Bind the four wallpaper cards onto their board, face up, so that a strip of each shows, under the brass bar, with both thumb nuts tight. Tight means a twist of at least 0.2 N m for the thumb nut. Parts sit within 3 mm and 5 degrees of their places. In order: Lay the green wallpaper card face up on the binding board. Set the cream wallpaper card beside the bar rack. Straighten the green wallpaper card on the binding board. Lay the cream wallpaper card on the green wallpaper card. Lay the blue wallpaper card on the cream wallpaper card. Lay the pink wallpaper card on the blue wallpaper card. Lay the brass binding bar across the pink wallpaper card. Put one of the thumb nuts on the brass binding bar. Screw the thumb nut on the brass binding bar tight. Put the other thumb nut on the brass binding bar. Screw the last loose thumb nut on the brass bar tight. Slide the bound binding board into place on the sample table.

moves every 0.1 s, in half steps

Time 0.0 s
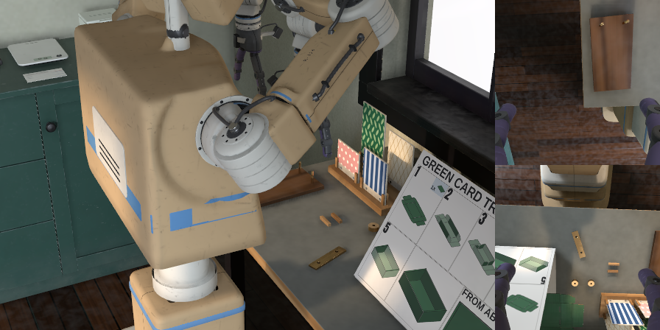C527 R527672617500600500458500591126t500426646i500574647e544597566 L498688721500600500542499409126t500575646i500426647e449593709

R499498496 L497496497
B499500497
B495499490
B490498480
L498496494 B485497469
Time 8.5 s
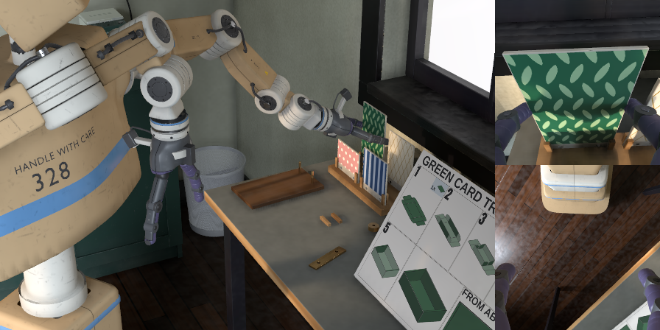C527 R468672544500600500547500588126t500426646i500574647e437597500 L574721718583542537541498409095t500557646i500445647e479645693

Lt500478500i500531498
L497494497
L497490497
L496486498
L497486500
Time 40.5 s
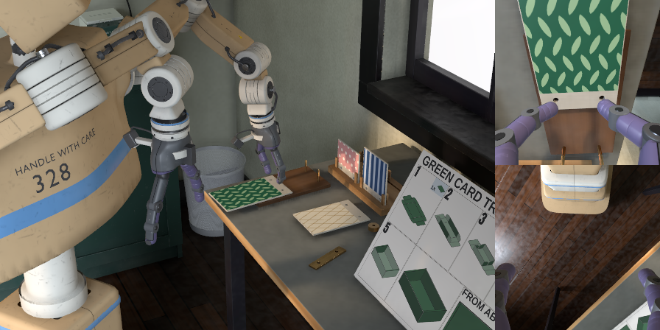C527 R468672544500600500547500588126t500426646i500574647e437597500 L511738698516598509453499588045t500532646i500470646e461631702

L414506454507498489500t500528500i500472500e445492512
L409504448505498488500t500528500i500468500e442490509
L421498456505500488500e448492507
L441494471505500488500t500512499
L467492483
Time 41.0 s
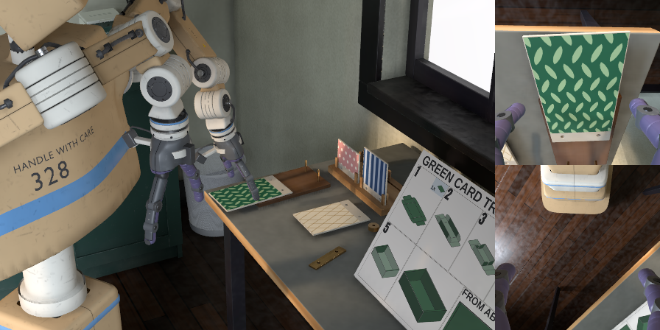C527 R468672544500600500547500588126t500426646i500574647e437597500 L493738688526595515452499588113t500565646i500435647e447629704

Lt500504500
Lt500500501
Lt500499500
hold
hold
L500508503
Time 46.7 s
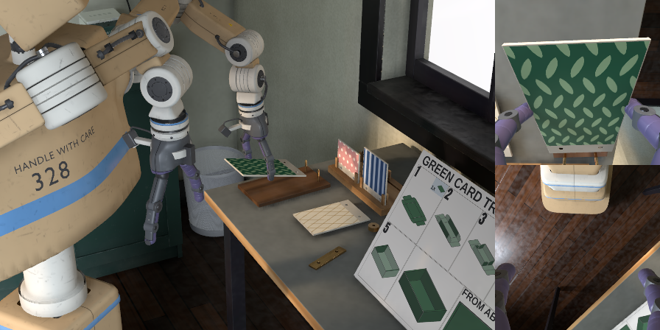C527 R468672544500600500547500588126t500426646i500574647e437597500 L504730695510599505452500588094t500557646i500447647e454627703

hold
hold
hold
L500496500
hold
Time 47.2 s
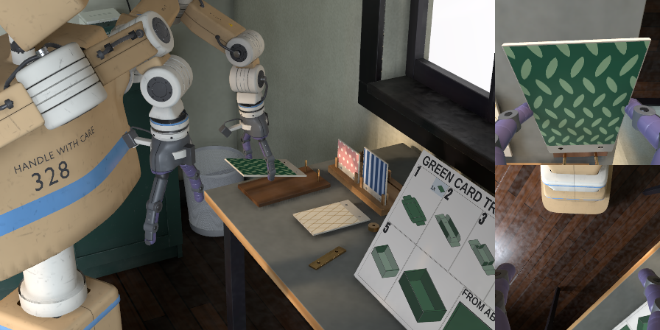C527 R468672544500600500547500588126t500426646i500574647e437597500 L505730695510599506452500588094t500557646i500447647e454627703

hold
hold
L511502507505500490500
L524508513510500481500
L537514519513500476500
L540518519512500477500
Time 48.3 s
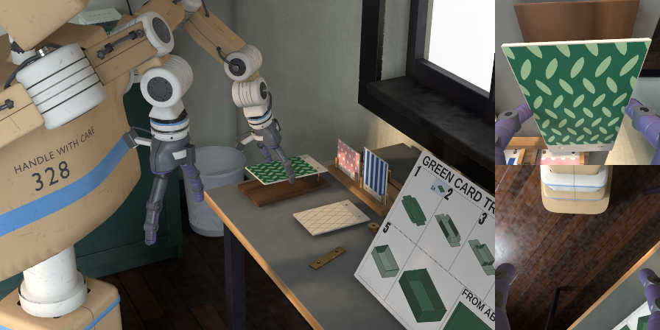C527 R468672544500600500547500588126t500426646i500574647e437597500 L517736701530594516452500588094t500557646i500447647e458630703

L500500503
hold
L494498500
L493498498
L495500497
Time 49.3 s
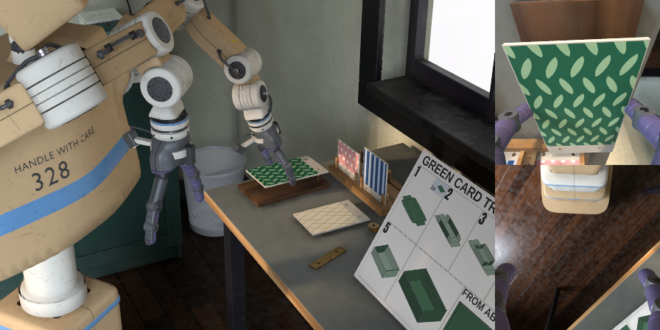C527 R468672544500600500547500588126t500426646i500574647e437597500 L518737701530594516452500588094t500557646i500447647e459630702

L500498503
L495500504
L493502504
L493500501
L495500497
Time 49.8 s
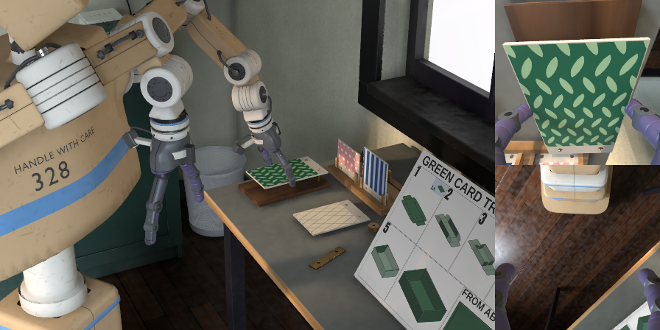C527 R468672544500600500547500588126t500426646i500574647e437597500 L517738701530594516452500588094t500557646i500447647e459631702

L495500494
L496500495
L500500497
L502500499
L500500500
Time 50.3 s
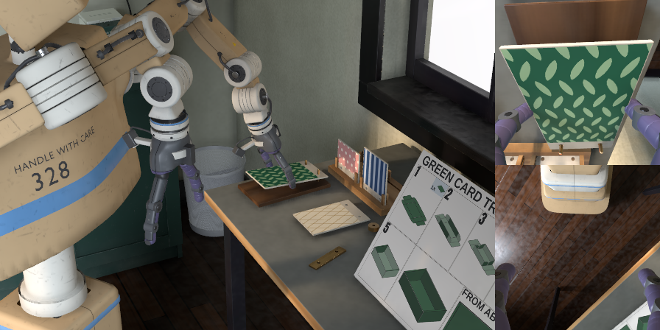C527 R468672544500600500547500588126t500426646i500574647e437597500 L517739701530594516452500588094t500557646i500447647e460631702

hold
L496496501
hold
L497496500
hold
hold
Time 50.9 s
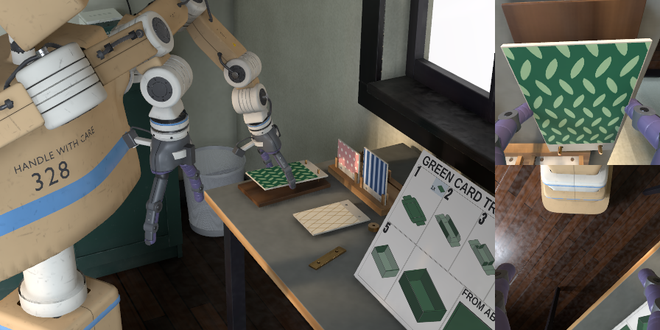C527 R468672544500600500547500588126t500426646i500574647e437597500 L517740701530594516452500588094t500557646i500447647e460631702

L497500497502500496500
L498502494503500495500
L499502496
L498500501
hold
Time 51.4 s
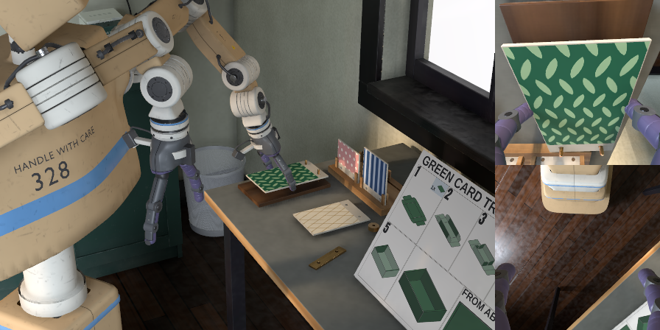C527 R468672544500600500547500588126t500426646i500574647e437597500 L518741701532593517452500588094t500557646i500447647e461631702

L496498501
hold
L496500498
hold
L497498497
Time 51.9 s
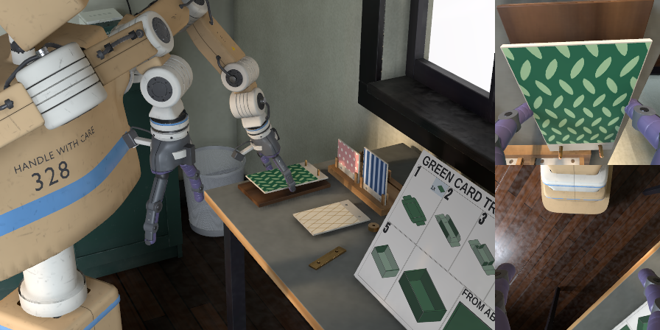C527 R468672544500600500547500588126t500426646i500574647e437597500 L517742701532593517452500588094t500557646i500447647e461632702

L499498498
L500500500498500501500
L498504501
L497504500e506510500
L497506500
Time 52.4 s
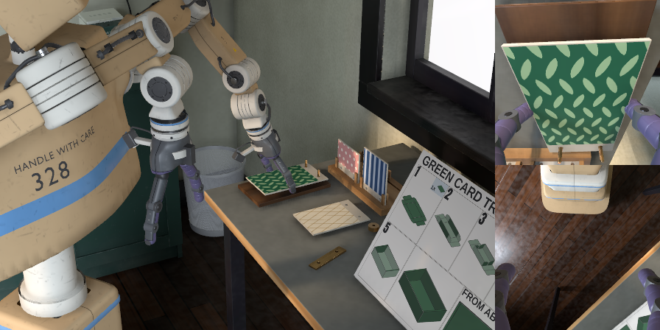C527 R468672544500600500547500588126t500426646i500574647e437597500 L517743701531593517452500588094t500557646i500447647e462632702

L499504498500500500500
L499502498
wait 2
Lt500484501i500525499
Lt500495501i500508501
L497498497t500501500i500499500
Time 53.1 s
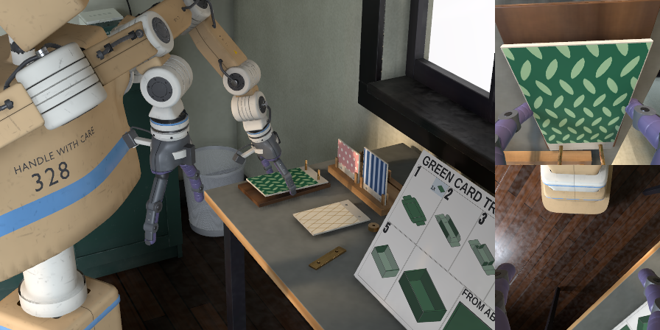C527 R468672544500600500547500588126t500426646i500574647e437597500 L518744701531593517452500588096t500558646i500446647e463633701

Lt500503500i500497500
Lt500504500i500495500
L497496500t500509500i500489500
Lt500509500
Lt500505500i500494500
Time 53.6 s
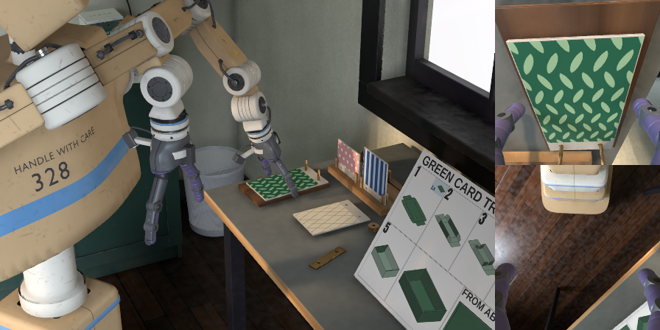C527 R468672544500600500547500588126t500426646i500574647e437597500 L518744701531593517452500588117t500568646i500435647e463633701

Lt500499500
hold
Li500501500
L497490500
L497482497
L502460480500502500500
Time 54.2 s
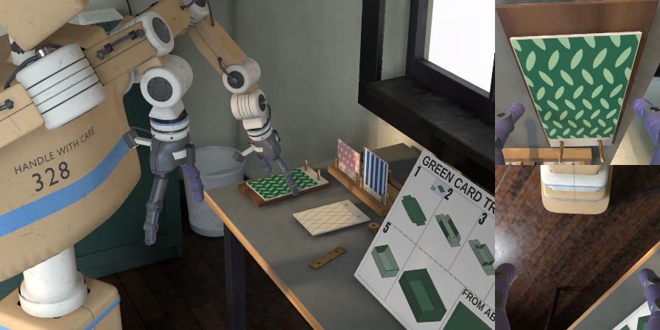C527 R468672544500600500547500588126t500426646i500574647e437597500 L517742700531593517452500588115t500566646i500435647e462633702

L511442460500504503500
L528442434500504503500
L545458410498506504500
L558480396500506506500
L563498395500504506500
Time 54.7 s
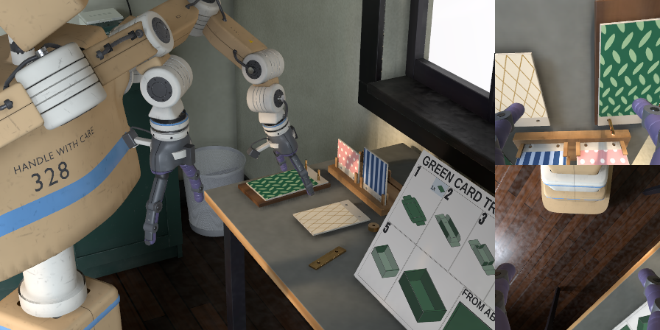C527 R468672544500600500547500588126t500426646i500574647e437597500 L528733680529595514457500590115t500566646i500435647e469633699

L560510400498502504500
L556518408
L546524424498502501500
L536528446
L518518472
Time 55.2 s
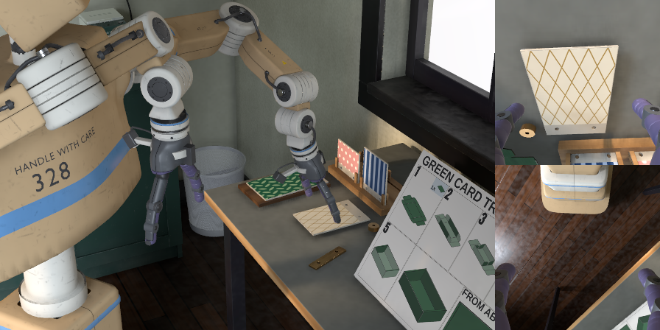C527 R468672544500600500547500588126t500426646i500574647e437597500 L540739661527595513458500591115t500566646i500435647e489640686

hold
hold
hold
hold
hold
L503508500502500499500
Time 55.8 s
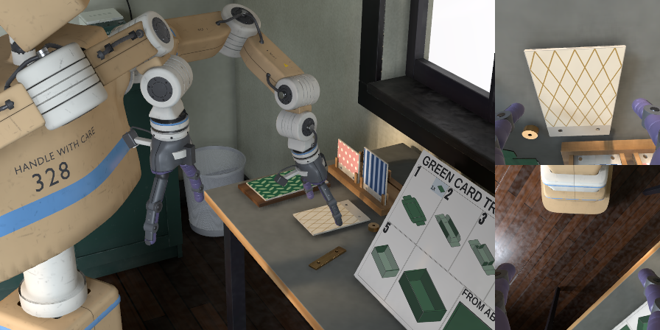C527 R468672544500600500547500588126t500426646i500574647e437597500 L541740661528595513458500591115t500566646i500435647e490641685

L506520500
L507528502
L505524503
L503516503
L500510500e509502489
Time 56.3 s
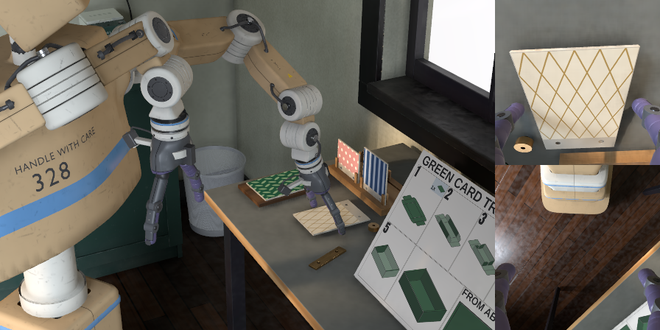C527 R468672544500600500547500588126t500426646i500574647e437597500 L543746661528595514458499591115t500566646i500435647e492643683

hold
L497498500
hold
hold
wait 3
L496496498i500501500
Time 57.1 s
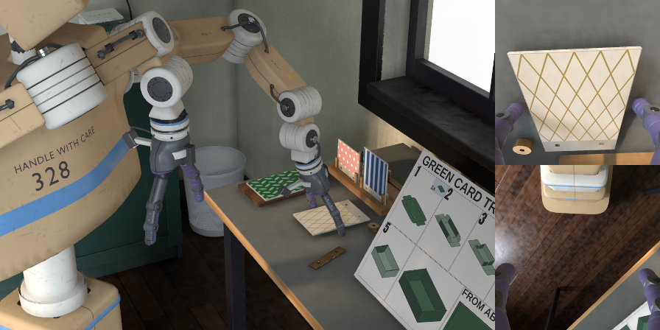C527 R468672544500600500547500588126t500426646i500574647e437597500 L543747661528595513458500591116t500566646i500434647e493643682

hold
hold
hold
Lt500495500i500505500
hold
Lt500496500i500505500
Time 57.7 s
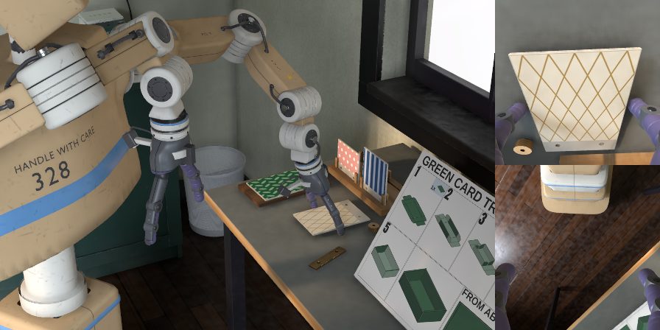C527 R468672544500600500547500588126t500426646i500574647e437597500 L542747661528595513458500591108t500562646i500438647e493643682

Lt500498500i500505500
Lt500498500i500505500
Lt500503500i500505500
Li500506500
Li500506501
Li500506501
Li500506501
Li500505500
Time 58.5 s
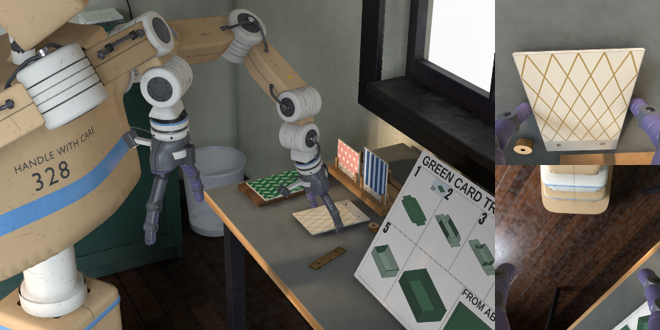C527 R468672544500600500547500588126t500426646i500574647e437597500 L543746661528595513458500591102t500564646i500445647e493643682

Li500505500
L497496500i500505500
L497494500i500505500
L500490500i500506500
L499488498t500492500i500506500
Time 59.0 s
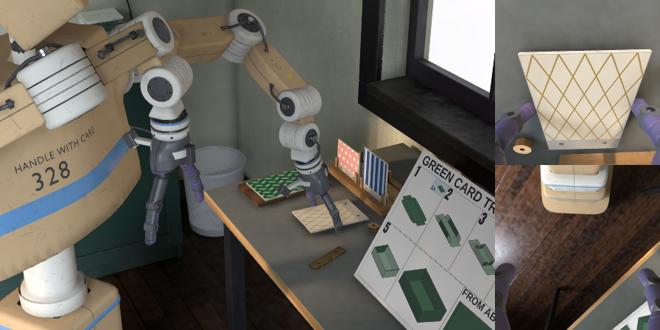C527 R468672544500600500547500588126t500426646i500574647e437597500 L543746662528595513458500591098t500565646i500450646e493643683

L497490500t500483501i500516500
Lt500476501i500527498
Lt500477501i500532496
Lt500476500i500534495
hold
L497502497i500534496
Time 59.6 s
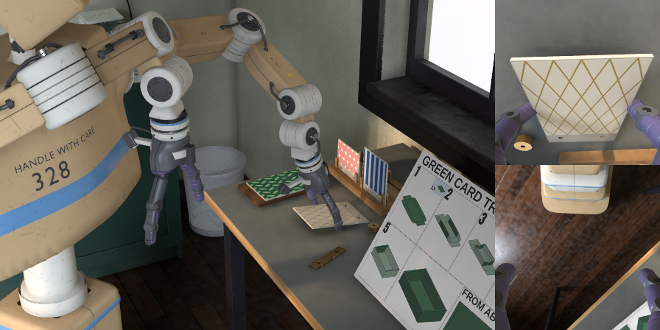C527 R468672544500600500547500588126t500426646i500574647e437597500 L543745662528595513458500591094t500560646i500449646e492642683

L497506497
hold
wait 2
Lt500484501i500524498
Lt500495501i500507501
Lt500501500i500499500
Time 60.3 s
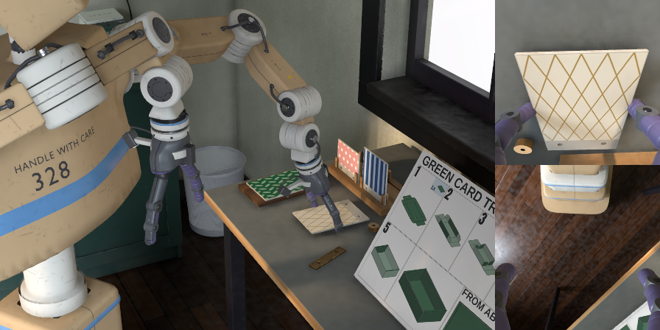C527 R468672544500600500547500588126t500426646i500574647e437597500 L543746661528595513458500591095t500560646i500449646e493643682

Lt500503500i500497500
L497498500t500505500i500494500
Lt500511500i500485500
Lt500505500i500483499
Lt500499500i500485498
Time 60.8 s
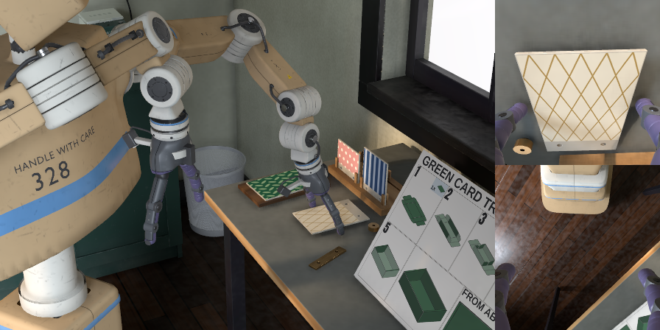C527 R468672544500600500547500588126t500426646i500574647e437597500 L542747661528595513458500591119t500571646i500435647e493643682

Li500496499
Li500503500
Li500505501
hold
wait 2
L497496503
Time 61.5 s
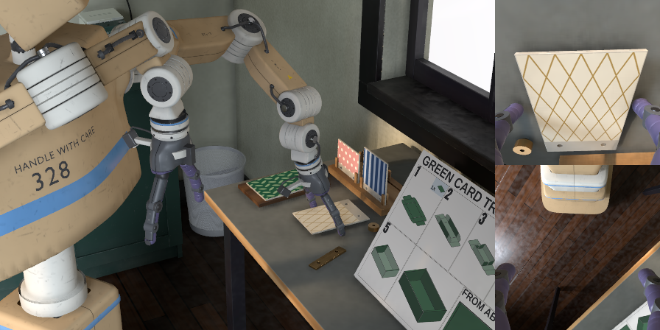C527 R468672544500600500547500588126t500426646i500574647e437597500 L542747661528595514458500591116t500566646i500434646e493643682

L495496504500502500500
hold
L496496501
hold
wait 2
Lt500495500i500506500
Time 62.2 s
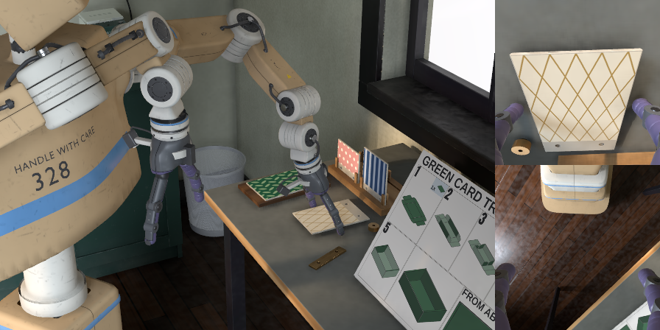C527 R468672544500600500547500588126t500426646i500574647e437597500 L542747662528595513459499591116t500566646i500434646e492643683

hold
Li500506500
Lt500498500i500506500
Lt500498500i500506500
Lt500497500i500506500
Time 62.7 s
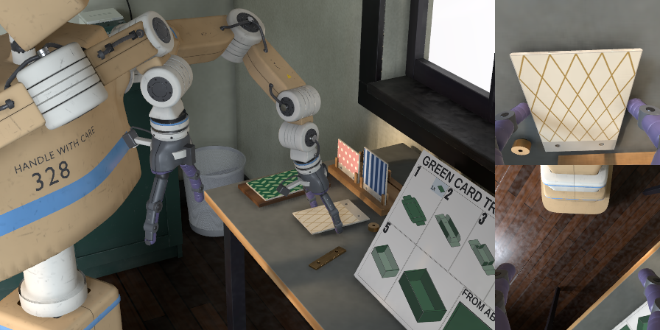C527 R468672544500600500547500588126t500426646i500574647e437597500 L542747662528595513459499591100t500560646i500443646e492643683

Lt500497500i500506500
Lt500501500i500502500
Lt500493501i500513501
L497494500t500484502i500524500
L497492500t500478501i500532498
L497490500
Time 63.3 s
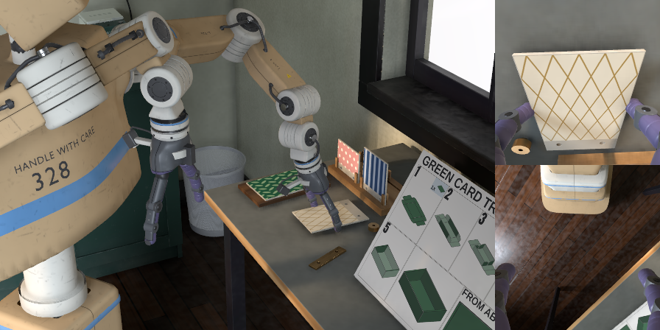C527 R468672544500600500547500588126t500426646i500574647e437597500 L542746662528595513459500591094t500558646i500448646e492643683

L497488500t500477500i500532497
hold
hold
hold
L499484498
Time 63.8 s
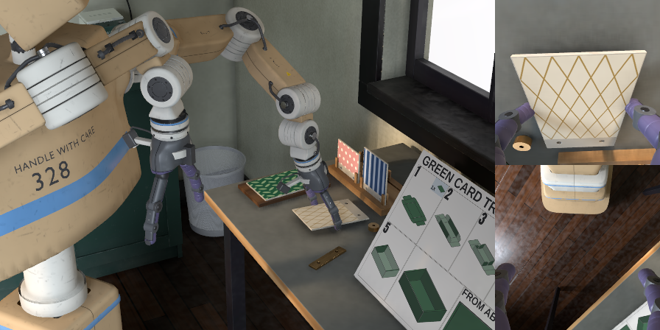C527 R468672544500600500547500588126t500426646i500574647e437597500 L542745662528595513459499591094t500558646i500448646e492642683

L499470498
L497454497
L493446501
L474456519500500503500
L454472542497500505500
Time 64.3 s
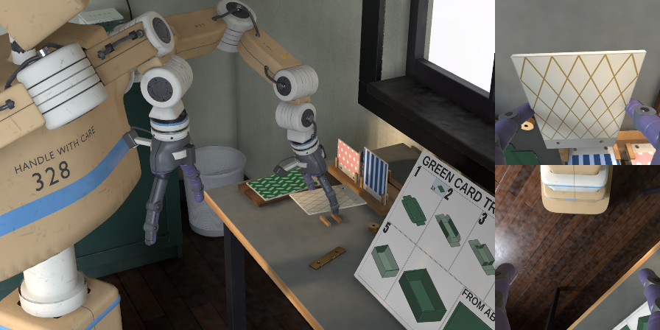C527 R468672544500600500547500588126t500426646i500574647e437597500 L539735665527595513459499591094t500558646i500448646e488639688

L435480560495496510500
L426480570495492512500
L421480574493492514500e427484541
L421482577493492514500e424486538
L425484576495494512500e429488531
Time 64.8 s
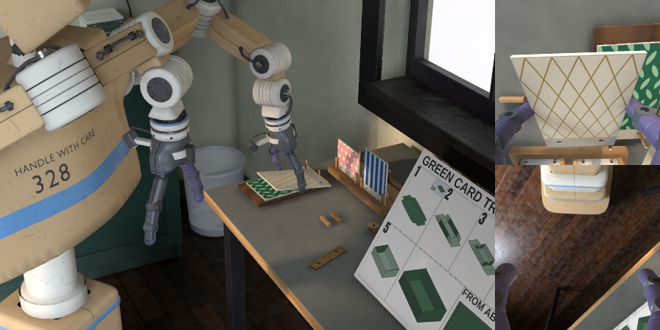C527 R468672544500600500547500588126t500426646i500574647e437597500 L520731684516598509453500588094t500558646i500448646e469634699

L433486575496496511500
L445492565498496510500
L456496553
L475496529500500503500
hold
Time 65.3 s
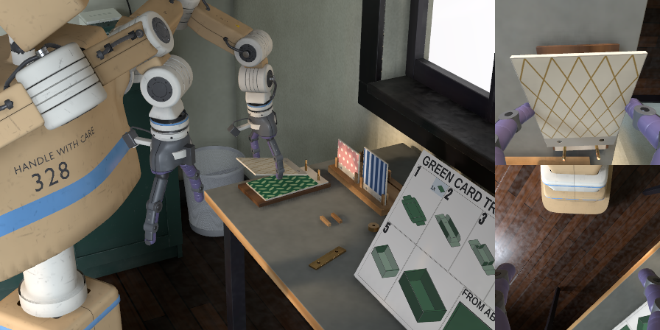C527 R468672544500600500547500588126t500426646i500574647e437597500 L510730696510599507452499588094t500558646i500448646e457630703

hold
hold
hold
L511502507505500490500
L522508513510500481500
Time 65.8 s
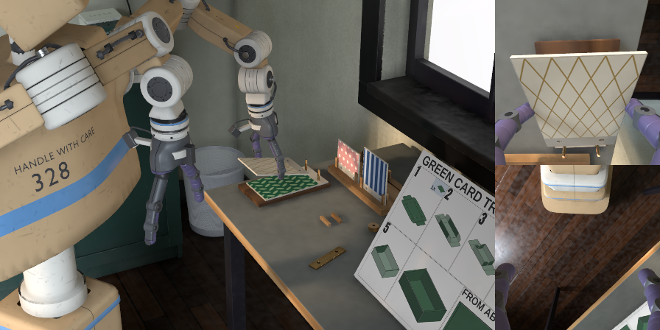C527 R468672544500600500547500588126t500426646i500574647e437597500 L511731698514599509452499588094t500558646i500448646e457630703

L532514520512500477500
L538514520512500477500
L537512519510500481500
L529510515507500486500
L519506510504500492500
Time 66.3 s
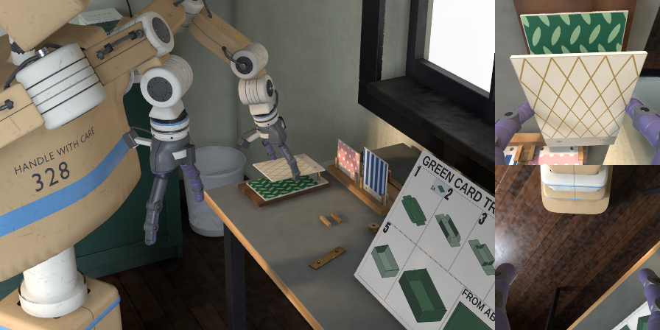C527 R468672544500600500547500588126t500426646i500574647e437597500 L521735702529594517452499588094t500558646i500448646e459632703

L511502507
L504500505
L501500502502500499500
L498500501
L496500501
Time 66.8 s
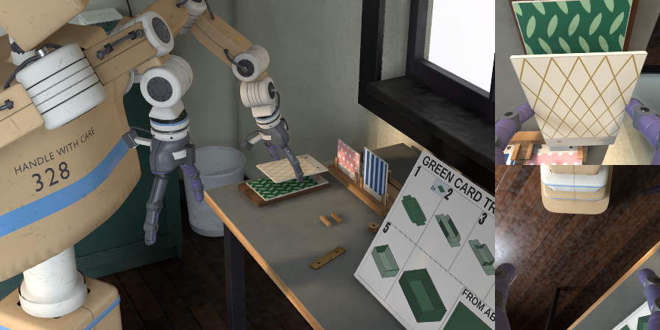C527 R468672544500600500547500588126t500426646i500574647e437597500 L522736704530594518452499587094t500558646i500448646e460632702

L494500500
L495500497
L496500495
L499500496
L502500496
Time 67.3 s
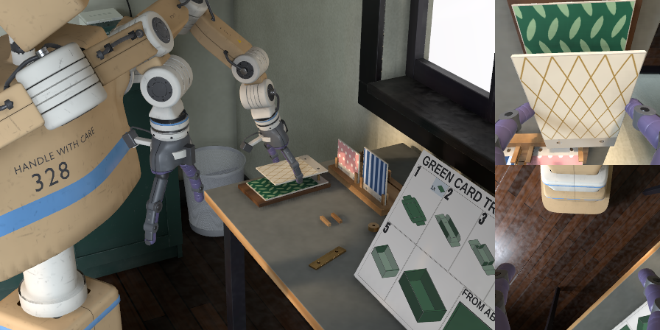C527 R468672544500600500547500588126t500426646i500574647e437597500 L522737703530594518452499587094t500558646i500448646e461633702

L502498499
L501498502
L500498503
L497500503
L496502501
